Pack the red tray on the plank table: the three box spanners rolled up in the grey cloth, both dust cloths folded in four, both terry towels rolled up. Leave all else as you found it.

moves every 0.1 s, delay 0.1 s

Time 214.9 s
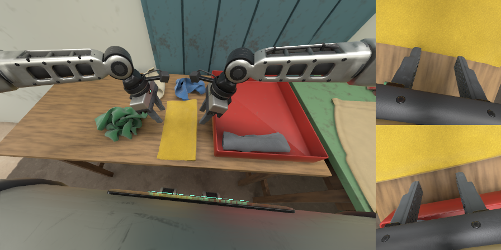C558 R512595319470595502507500600048e595526292 L475596321530595498493500400048e392532293 E505558

R488518501499500493500 L509518499501500507500
R489519501500500493505 L508518500501500507505
R491520501500500494500 L507519501501500506500
R492520500500500494497 L505519500501500506500
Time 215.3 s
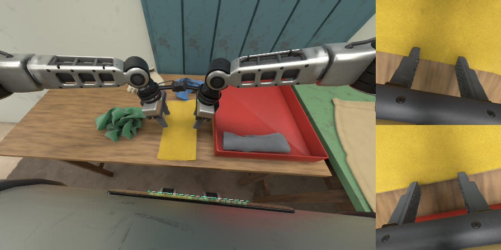C558 R507603319480598501507500600053e585529297 L479604321520598499493500400053e400535299 E505558

R494521500500500495500 L503519500500500505497
R496520500500500497500 L502518500500500504500
R499513501 L501512500
R500505500500500499500
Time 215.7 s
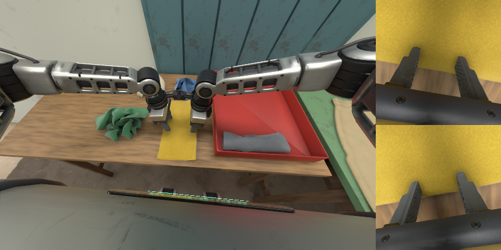C558 R505612320486599501507500600050e578533300 L480612321513599499493500400050e405538302 E505558

hold
hold
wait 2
R500501501 L501502500
R500503501500500501500 L501504500
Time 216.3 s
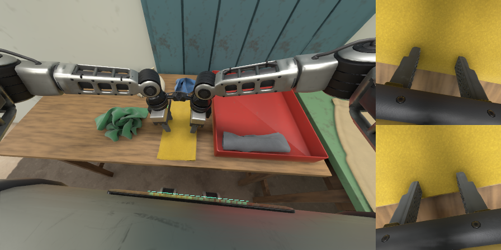C558 R505612320486599501507500600050e577533300 L480612321514599499493500400050e406539302 E505558

hold
R501501500
hold
hold
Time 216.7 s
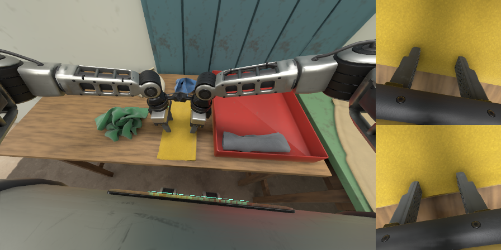C558 R505613320485599501507500600050e578534300 L480613321514599499493500400050e406539302 E505558

hold
R500502500 L500502500
R500505500 L500504500
R500506500 L500505500
R501507500 L500504500
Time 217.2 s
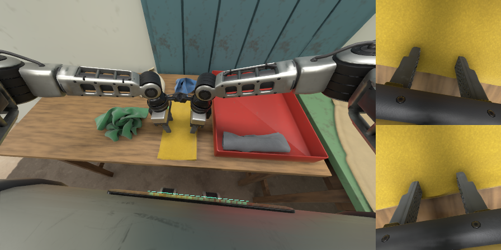C558 R505614320485599501507500600050e578534300 L480614321514599499493500400050e406540302 E505558

R501507499 L500505500
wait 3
L500504500
hold
hold
R500505499500500500493 L500504500500500499492
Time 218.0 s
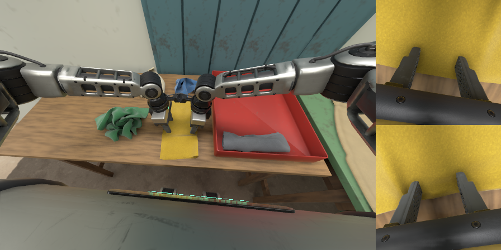C558 R505615320485599501507500600049e578535300 L480614321513599499493500400050e406540302 E505558

hold
hold
R500504499500500499504
L499505500
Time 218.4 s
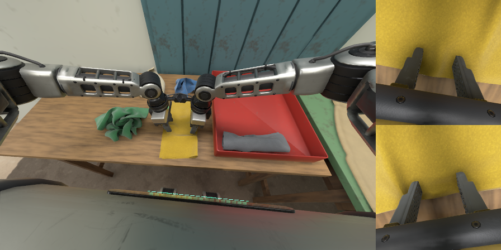C558 R505615320485599501507500600049e578535300 L480614321514599499493500400042e406540302 E505558

R500505499
L499504500500500500505
hold
R501505500500500500494 L499505500499500500490
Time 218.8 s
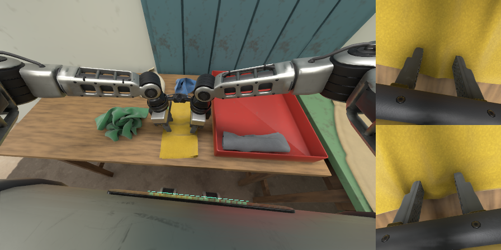C558 R505615320486599501507500600044e577535300 L480614322514599500493500400047e406540302 E505558

L499505499499500500490
L499505499500500501503
hold
R500504500500500500495 L499505499500500500492
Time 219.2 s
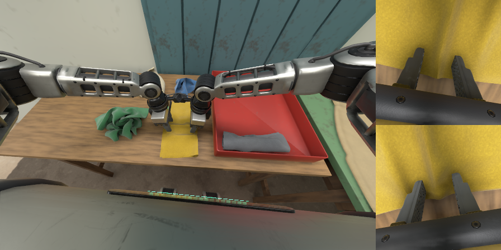C558 R505615320486599501507500600038e577535300 L480614322515599499493500400040e406540302 E505558

hold
R501505500
L499504500499500500503
R501505500500500500494 L499505500499500500497
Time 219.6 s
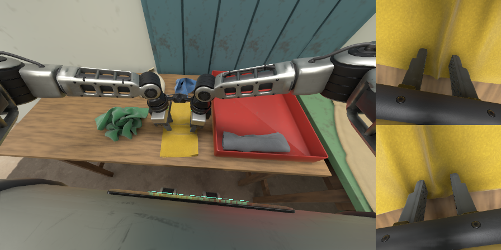C558 R505615320486599501507500600034e577535300 L480614321514599500493501400032e406540302 E505558

hold
hold
hold
R501506501500500500495 L499505499500500501493
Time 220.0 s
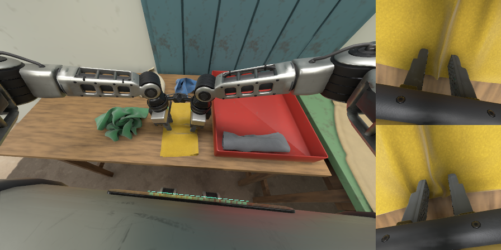C558 R505615320486599501507500600028e577535300 L480614322515599499493500400030e406540302 E505558

hold
R501505500
hold
R500505500500500500494 L499505500499500500495
hold
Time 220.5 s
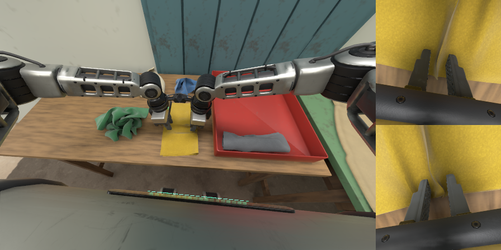C558 R505615320485599501507500600024e578535300 L480614322514599500493501400023e406540302 E505558

hold
hold
R501506500500500500495 L499504499500500500494
hold
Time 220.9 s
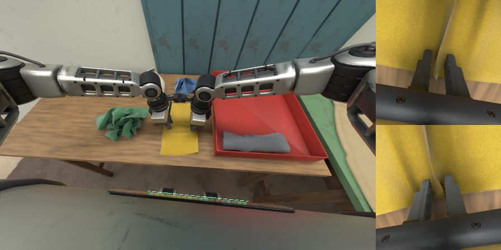C558 R505615320485599501507500600014e578535300 L480614322514599499493500400014e406540302 E505558

L499505500
hold
R501505501499500499495 L499505500499500500496
R501506501
hold
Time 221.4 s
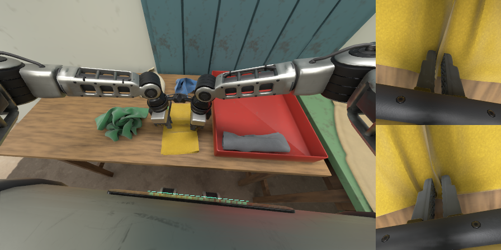C558 R505615320485599501507500600011e577535300 L480614322514599499493500400010e406540302 E505558

hold
R501505500500500500494 L499505500500500501497
R501506500500500500494 L499505500500500501497
R501506500
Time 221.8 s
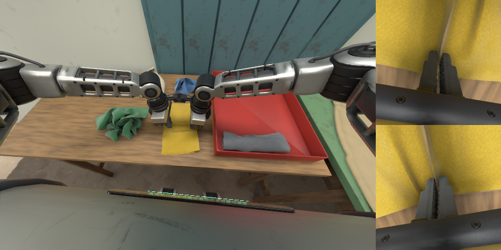C558 R505614320486599501507500600005e577535300 L480614322514599499493500400006e406540302 E505558

hold
hold
R501506500500500500490 L499505500500500500490
hold
hold
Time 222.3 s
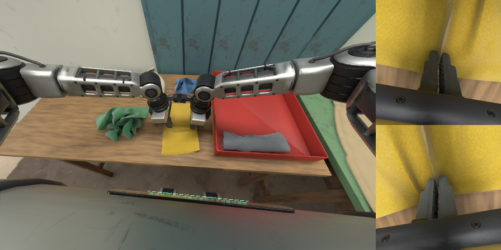C558 R504614320485599502507499600004e577535300 L480614322514599500493501400004e406540302 E505558

hold
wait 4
R502498500498500499500 L499497500499500500500
R502490499 L499489500
R502483500 L499481500499500500500
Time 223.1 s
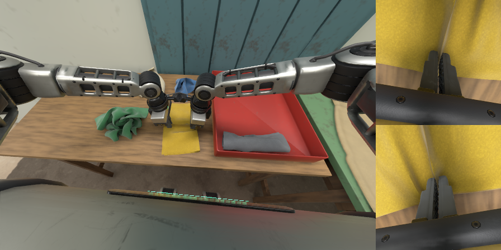C558 R505613320486599500506500600004e577535300 L480613321514599499493500400004e406540302 E505558

R501477500 L499477500
R502473500 L499474500
R502472500 L499472500
R502469500 L498468500
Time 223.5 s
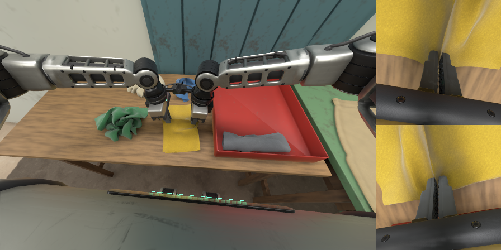C558 R505603320486599500506501600004e579530300 L480603321515599499493500400004e404536302 E505558

R502466500e504479499 L498466500e499491500
R502465500e503477499 L499465501e498480501
R502465500 L498465500
R502464500 L498465500500499501500
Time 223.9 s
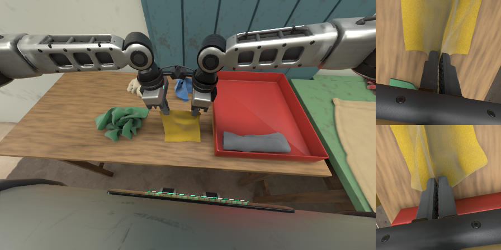C558 R505589320486599500506501600004e581522299 L480589321515599499493500400004e403530302 E505558

R502465500 L498466500
R502465500 L499465501
R502466500 L499465501
R502469500 L498469500
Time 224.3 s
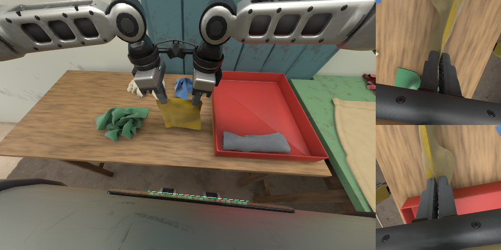C558 R505574320485599500506501600004e582515298 L480574321515599499494500400004e403523302 E505558

R501475500 L498475500
R501486500 L498486500
hold
hold
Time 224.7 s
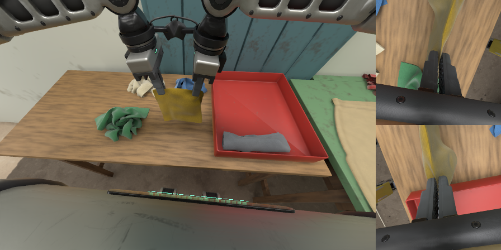C558 R505566320486599500506501600004e582511298 L480565321515599499494499400004e403518302 E505558

hold
hold
hold
hold
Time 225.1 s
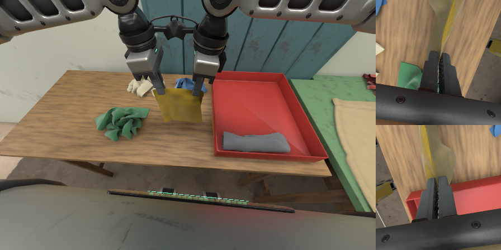C558 R505566320486599500506501600004e582511298 L480565321515599499494499400004e403518302 E505558

hold
hold
hold
hold
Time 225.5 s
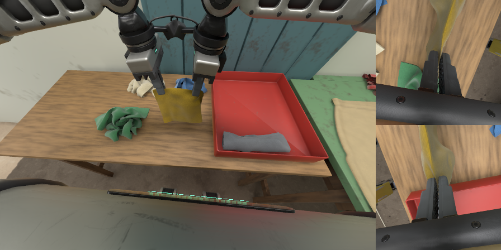C558 R505566320486599500506501600004e582511298 L480565321515599499494499400004e403518302 E505558

hold
hold
hold
hold
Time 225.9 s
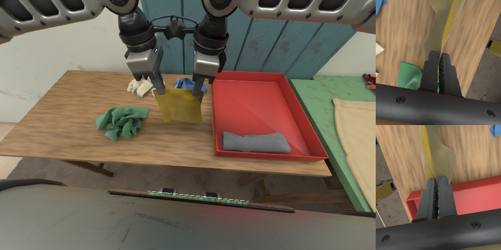C558 R505566320486599500506501600004e582511298 L480565321515599499494499400004e403518302 E505558

hold
hold
hold
hold
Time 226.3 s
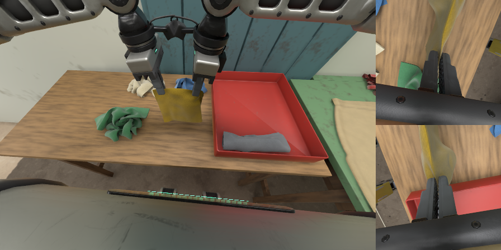C558 R505566320486599500506501600004e582511298 L480565321515599499494499400004e403518302 E505558

hold
R505497504503500499500e503492497 L503498505503500497500
R511494508507501498500e507490495 L509496509506500494500
R520493515510501498500e515492492 L518494516509500495500
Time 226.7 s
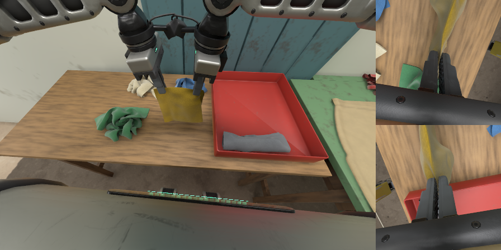C558 R506565321486599503507498600004e582510297 L482565322518598501494502400004e403518302 E505558

R527494521511501499500 L525494522511499498500
R529496523510501499500 L527496523510499500500
R526498521508501499500 L524498521509499500500
R523499519507500499500 L521499519508499499500
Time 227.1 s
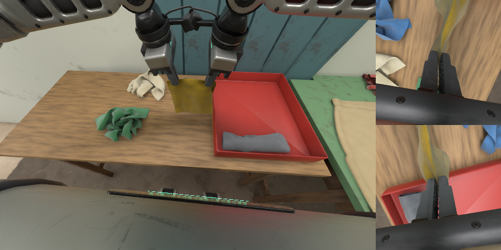C558 R516563329487598517508484598004e589508293 L492563330521597514495516401004e409518305 E505558

R523499519507501499500 L521499519508499499500e519495508
R524499520508501499500 L522500520508499500500
R524499521508501499500 L522500521508499500500
R525500521507500499500 L523500521507499499500
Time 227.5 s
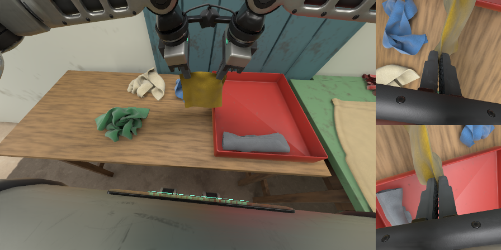C558 R526563337488595527508474596004e596509290 L501563338522594525496526404004e417516309 E505558

R525501521507500499500 L523500521507499499500
R524501521508501499500 L522500521508499500500
R524501521508501499500e511501491 L522501521508499500500
R524501521508501499500 L522501521508499500500
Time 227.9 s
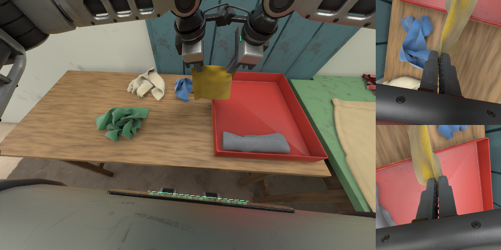C558 R535563345489592537509464593004e601511286 L511563347522591534497536407004e427516312 E505558

R524501521508501499500 L522501521508499499500
R523501521507501499500 L521502521507499499500
R522502521506501499500 L520503521507499500500
R521503521506500499500 L519503521507499500500
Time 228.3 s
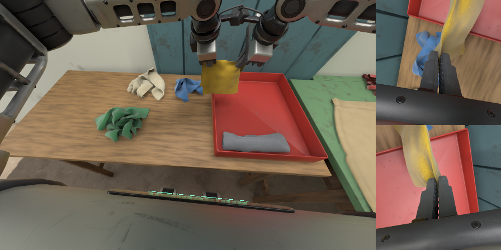C558 R545563354490588546509455589004e606512283 L520563355523587543499545411004e436517314 E505558

R522503521507500500500 L519502521507499500500e523500501
R521502520507501500500 L519503521506499499500e521500500
R519503520506501499500 L517503521506499499500
R518503520506501499500 L516504520507499500500
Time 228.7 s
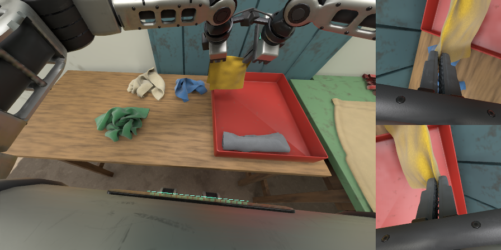C558 R553564362491584554510447584004e608515281 L528565364523583551500552415004e446517314 E505558

R519504521507501499500 L517504521507499500500
R522507526509501499500 L521507527509499500500
R524511532511501500500e501509500 L522510533511499499500
R521514533511501500500 L519515533511499499500
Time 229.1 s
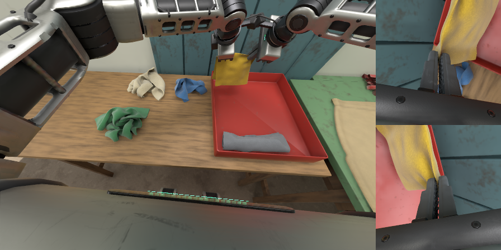C558 R561567372492578563510438578004e609518280 L537567374522577560501561421004e456520313 E505558

R515516531510500499500 L513516531511499499500
R509516525508500499500 L508516526509499499500
R506516519506501499500 L504516520507499500500
R503514514505501500500 L501514514505499500500
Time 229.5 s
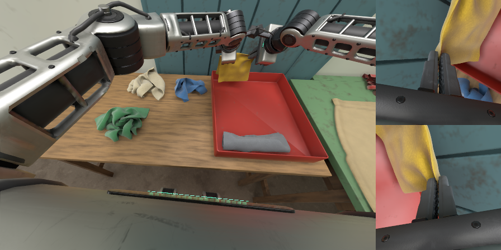C558 R567573383492570571510430570004e607523282 L542573385523569569503570429004e467527311 E505558

R501512510504501500500 L500511511
R501506506 L499507506502500500500
hold
L499500501
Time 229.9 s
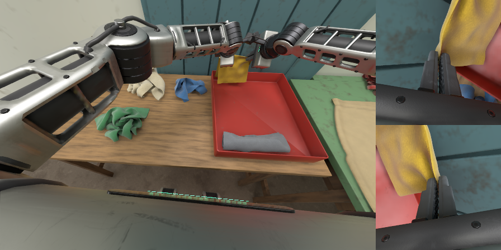C558 R567577388493566575510426567004e605527284 L542577389523565572503573432004e471531309 E505558

L499500501
hold
hold
hold
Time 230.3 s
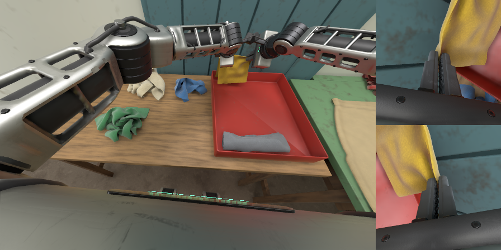C558 R567577388493566575510426567004e605527284 L542577389523565572503574432004e471531309 E505558

hold
hold
hold
hold
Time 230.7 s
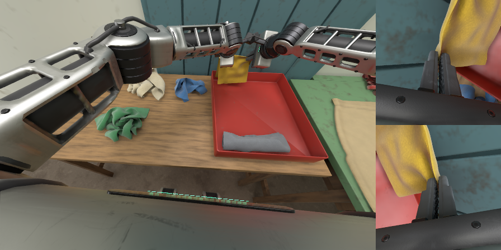C558 R567577388493566575510426567004e605527284 L542577389523565572503574432004e471531309 E505558

hold
hold
hold
hold
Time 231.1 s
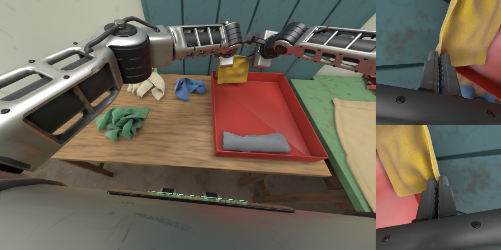C558 R567577388493566575510426567004e605527284 L542577389523565572503574432004e471531309 E505558

R499501507503500500500 L499500507503499499500
R497502513506499500500 L499501514506499499500
R498504515506500499500 L500504516506499499500
R500505512505500500500 L501505512505500500500
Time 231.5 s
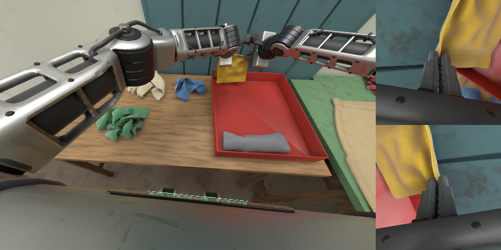C558 R567578391493562578510423563004e604528285 L542578393523561576505577436004e472532308 E505558

R499506502 L500506501
R499509490500500500500 L499508490500500500500
R498510480497500500500 L498510480497500500500e483495507
R498512474495500500500 L499512474495500500500
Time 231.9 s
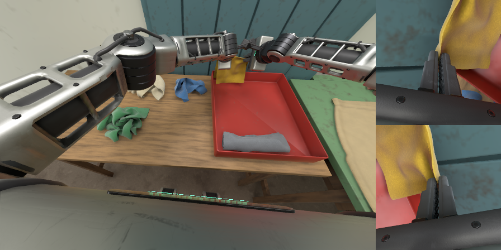C558 R567581390493561579510421561004e604531286 L542581392523560577505578438004e473534308 E505558

R499516472493500500500 L499516472493501501500
R498520472492499500500 L499520472491501501500
R498523473491499501500e507499493 L498523473491500502500
R498525473490499501500 L498525473491499504500
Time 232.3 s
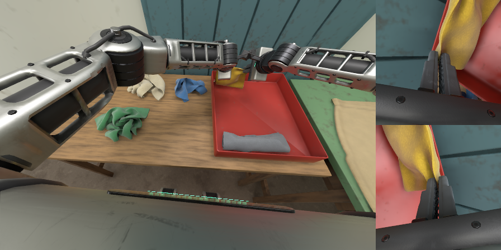C558 R566588378493568573509428569004e608531281 L541588380523568570504571430004e466534310 E505558

R498526473490499501500 L498527473490499505500
R499528474490499502500 L499528474490499505500
R499528476492498503500 L499527475492499505500
R498527477493498503500 L499527476493499506500
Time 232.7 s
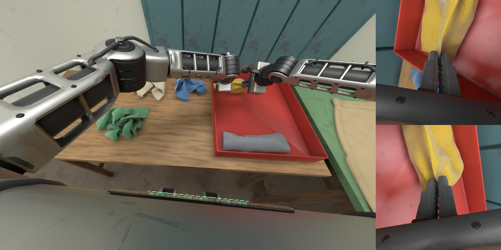C558 R565600367490578562510439578004e611532279 L540600369517578560500561421004e466537310 E505558

R499525478493498503500 L499524478493499506500
R499522480493498504500 L499522481493499505500
R499517483494499503500 L499516484493500503500
R499511487495500501500 L499511487494500501500e499501499
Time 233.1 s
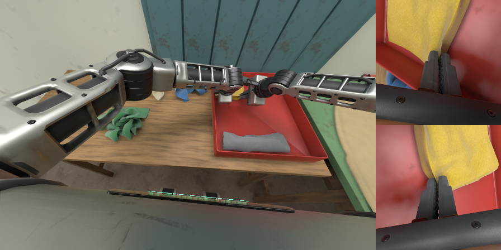C558 R564610358484583554511447584004e612535276 L540610360510584553497553415004e469542308 E505558

R499506492496500500500 L499505493
R500505496
hold
L500501500
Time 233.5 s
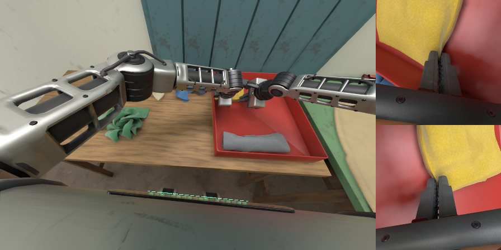C558 R564611356484584552511450586004e613536275 L540612358510586550497550414004e470542308 E505558

R501505498499500500514 L500501500500500500514
R501503499499500500506 L500500501500500500506
R500501501499500500512 L500498502500500500512
R499495504 L500495503
R500495503500500500509 L500495503500500500512
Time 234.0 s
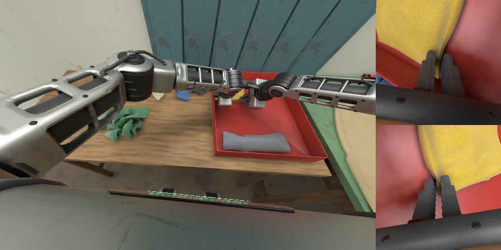C558 R564611356484584551510450586015e613536275 L540611358510586550497550414012e469542308 E505558

R500495498 L500495498
R500494491 L500494490
R499490485 L499491484
R499486481e510491488 L499487481
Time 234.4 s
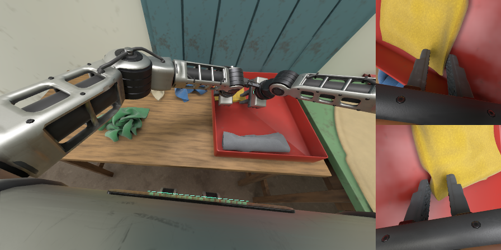C558 R564609355484584551510450586024e614535274 L540609356510586550497550414024e468541308 E505558

R499481479e511489486 L498481480
R499476478e512489483 L499476478
R498469479e511488483 L499469479
R499464481e510485484 L499463481499500500500
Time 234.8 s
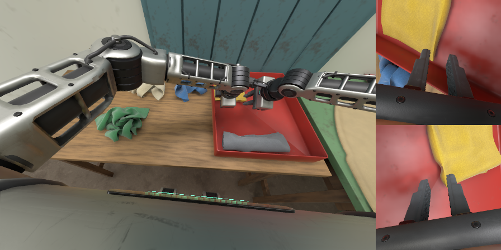C558 R564601346484584551510450586024e619531268 L539601348510586550497550414024e464536311 E505558

R499469485498500502500 L491465484496501498500
R499478488495499505500 L482472486493502496500
R500484490494498506500 L474479489491502495500e460489506
R501488489493497506500e506495491 L469485491489502494500e456492505
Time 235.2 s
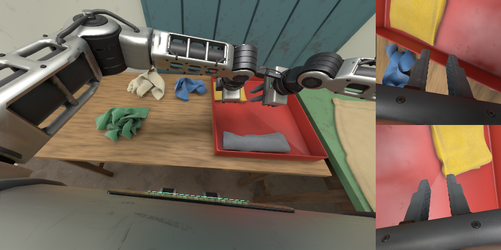C558 R563588339481585549512453587024e622525261 L535587341513588546497546411024e457528313 E505558

R503489489494497506500 L466488492489502494500
R504490488493498506500 L465491492489502494500
R505487488494498506500 L465490492490502494500
R505490487494498506500 L464493492489503494500
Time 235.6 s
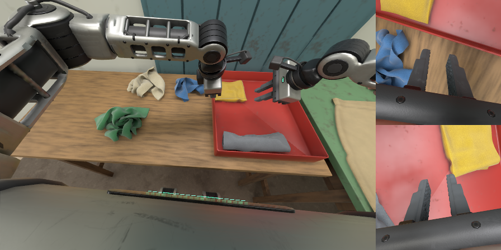C558 R564583334471587540512462592024e624523257 L521581337522592531498533406024e437526314 E505558

R506490488494498506500 L465494493489503494500
R507491488493498506500 L464494494490502494500
R507491487494497506500 L464495494490502494500
R507491487494497506500 L464495494490502494500e461502482
